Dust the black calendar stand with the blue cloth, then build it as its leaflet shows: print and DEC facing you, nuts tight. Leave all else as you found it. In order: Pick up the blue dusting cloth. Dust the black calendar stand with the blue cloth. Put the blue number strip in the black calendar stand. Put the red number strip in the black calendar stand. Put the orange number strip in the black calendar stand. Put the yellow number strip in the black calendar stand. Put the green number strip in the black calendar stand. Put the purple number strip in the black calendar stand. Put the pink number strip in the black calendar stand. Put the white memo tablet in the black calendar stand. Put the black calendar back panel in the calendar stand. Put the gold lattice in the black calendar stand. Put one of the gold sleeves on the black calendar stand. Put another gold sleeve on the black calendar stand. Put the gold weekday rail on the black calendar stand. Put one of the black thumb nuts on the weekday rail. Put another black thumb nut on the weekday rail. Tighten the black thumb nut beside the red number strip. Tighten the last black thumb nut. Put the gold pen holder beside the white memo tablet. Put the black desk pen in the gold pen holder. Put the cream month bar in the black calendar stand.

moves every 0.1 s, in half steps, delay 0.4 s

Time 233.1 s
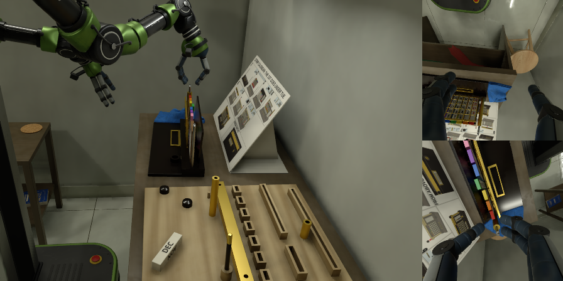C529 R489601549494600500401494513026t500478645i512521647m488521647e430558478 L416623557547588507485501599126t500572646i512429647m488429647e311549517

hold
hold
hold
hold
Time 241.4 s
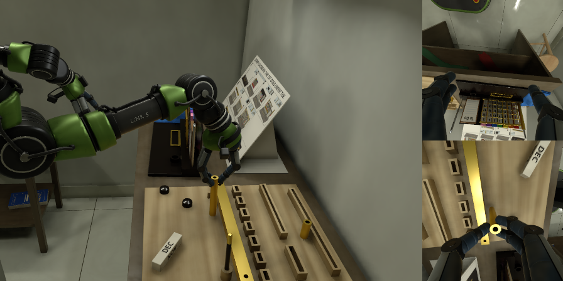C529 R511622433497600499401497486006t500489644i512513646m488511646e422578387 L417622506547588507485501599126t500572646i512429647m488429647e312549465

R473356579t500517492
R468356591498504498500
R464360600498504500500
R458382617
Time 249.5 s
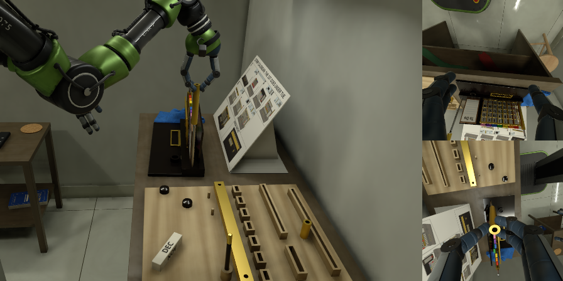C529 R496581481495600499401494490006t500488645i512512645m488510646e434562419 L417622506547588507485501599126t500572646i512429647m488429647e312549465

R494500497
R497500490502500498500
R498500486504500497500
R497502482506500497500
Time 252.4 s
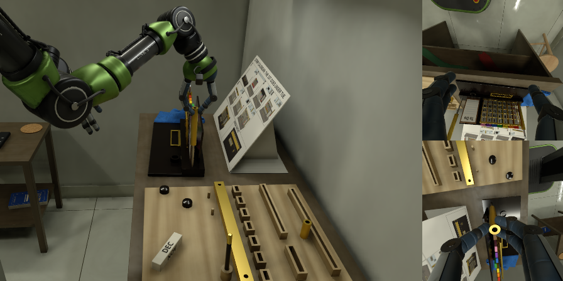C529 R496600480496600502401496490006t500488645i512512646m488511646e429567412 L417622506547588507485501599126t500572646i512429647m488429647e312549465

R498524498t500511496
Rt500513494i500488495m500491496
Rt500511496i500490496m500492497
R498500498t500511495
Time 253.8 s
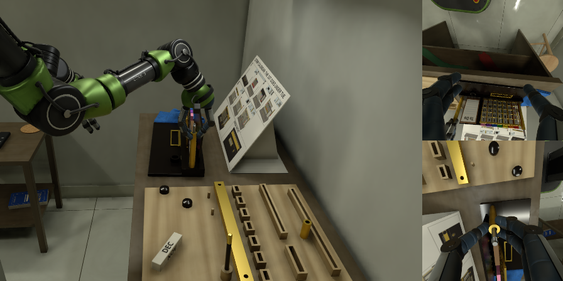C529 R495617480497600502400497490009t500486646i512513646m488511646e427570410 L417622506547588507485501599103t500560646i512441647m488441647e312549465

Rt500480500i500520500m500521500 Lt500496500i500504500m500505500
Ri500513500m500514500 Lt500496500i500504500m500503500
Lt500493499i500505499m500507499
Lt500498500i500502500m500502500
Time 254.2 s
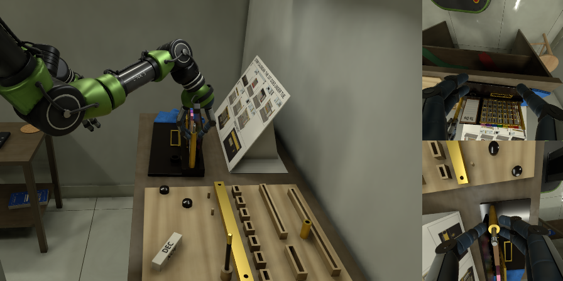C529 R495617481497600502400497490025t500478645i512521646m488520646e427570410 L417622506547588507485501599079t500549646i512452647m488454647e312549465

Lt500491499i500507500m500507500
Lt500502500i500499500m500498500
R498484498 Lm500498500
R498458498
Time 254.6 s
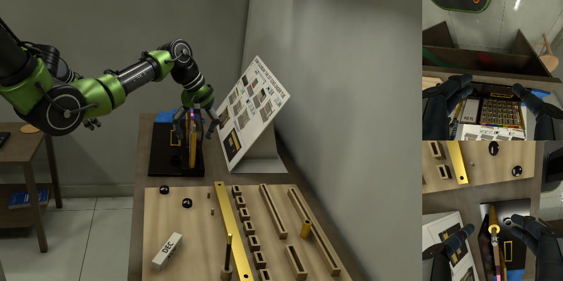C529 R495617480497600502400497490064t500459645i512540646m488540646e427570410 L417622506547588507485501599067t500542646i512458647m488459647e312549465

R501436494500502502500 L517502492498500502500
R504424483500504502500 L550508481497502505500
R515438451499516504500 L587512461493504507500
R530468409499532508500 L620514437491506511500
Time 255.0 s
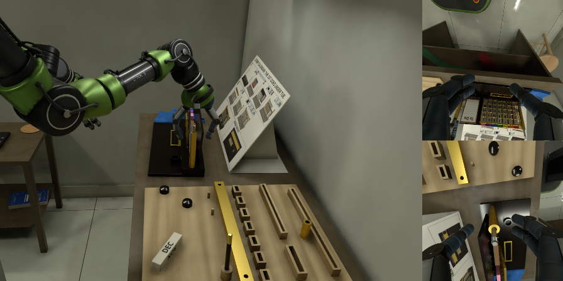C529 R495617480497600502400497490065t500458645i512541646m488541646e427570410 L417622506547588507485501599062t500540645i512461647m488461646e312549465

R544500369500546514500 L637512410488506516500
R553520343500554516500 L642508389487506520500
R555530331503560518500 L640506377485506520500
R553534329506564515500 L640504373480504519500
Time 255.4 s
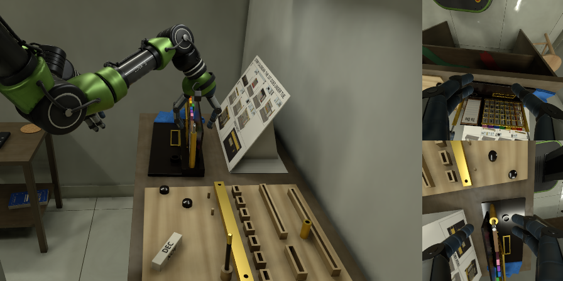C529 R496606477496600503400496495065t500458645i512541646m488541646e428570409 L425624503546589504486502599066t500542645i512459646m488459646e320559482

R549540330508568515500 L638506378478502519500
R547544332510572513500 L639506381476500517500
R547550332512574514500 L641508385476500517500
R547552332512576514500 L644510389478500519500
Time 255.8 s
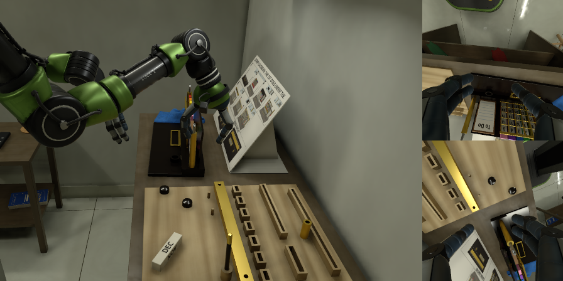C529 R504608457490599505402489519065t500458645i512541646m488541646e430572401 L444626489538592498488507599066t500542645i512459646m488459646e341572491

R547554332512578516500 L649512398479504521500
R547552332512578516500 L657512411481506521500
R547552334512578516500 L665510436477506521500
R550550335512576514500 L670508472475506520500
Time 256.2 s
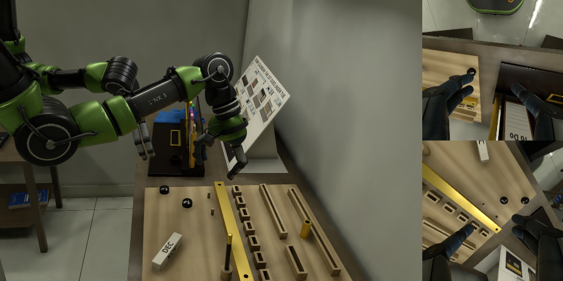C529 R512614431486598516418479553065t500458645i512541646m488541646e431574391 L466627470529595487488517598066t500542645i512459646m488459646e370581485

R546546350512570512500 L658504504472504518500
R539536373509560509500 L633500524474504516500
R526526410507544505500 L593498527479502511500
R515512447 L551496521
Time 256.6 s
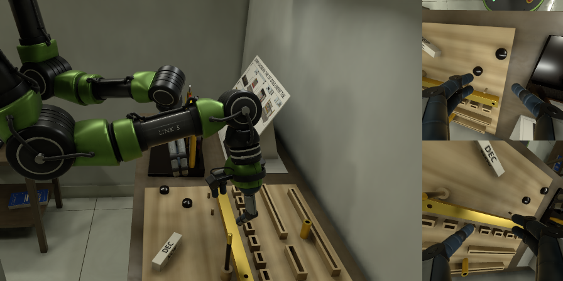C529 R519623405486595529449468580065t500458645i512541646m488541646e435574382 L490630455517595476487527596066t500542645i512459646m488459646e400580476

R505504477
R499500494500504500500
hold
R498498500
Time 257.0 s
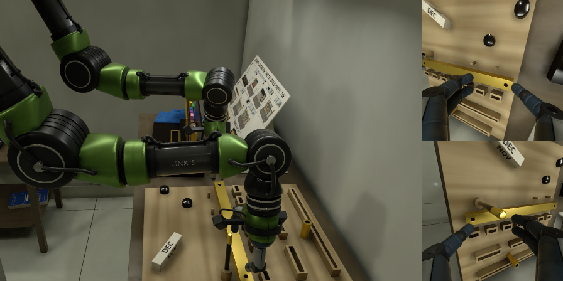C529 R527630383493592539483460590065t500458645i512541646m488541646e441572374 L514631456506592461486539591066t500542645i512459646m488459646e428570475

hold
hold
hold
R496496503
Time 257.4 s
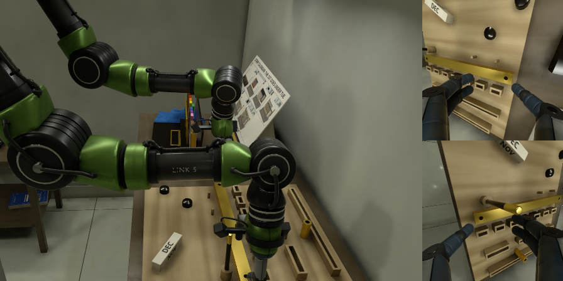C529 R527631381494591540486460590065t500458645i512541646m488541646e442571373 L516630457506591460486540590066t500542645i512459646m488459646e429570475

hold
hold
hold
hold
R499514504 L498514500
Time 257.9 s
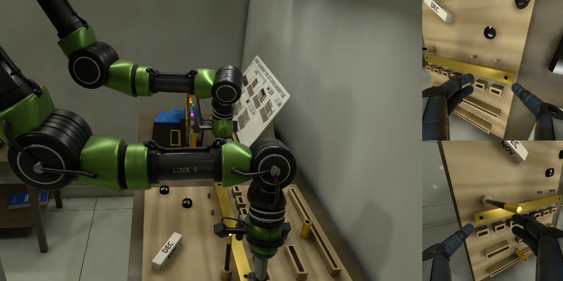C529 R528631381494591540486460590065t500458645i512541646m488541646e442571373 L516630457506591460486540590066t500542645i512459646m488459646e429570475

R497528506 L498530500498500500500
R497540508 L500540500
R497540506 L500542502
R499538504 L500536502
R498534502 L498534500
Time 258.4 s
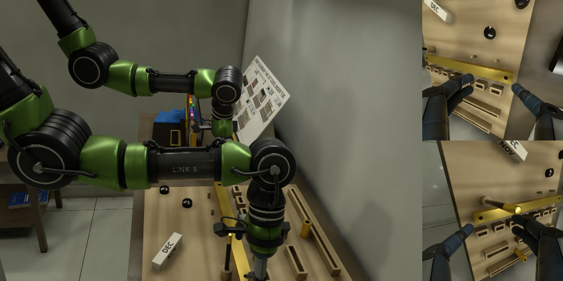C529 R527631381494591540486460590065t500458645i512541646m488541646e442571373 L516631457506592460486540590066t500542645i512459646m488459646e429570475

R496528503 L496528499
R497520505 L497522496
R497512506 L497514494
R497506508 L499508494
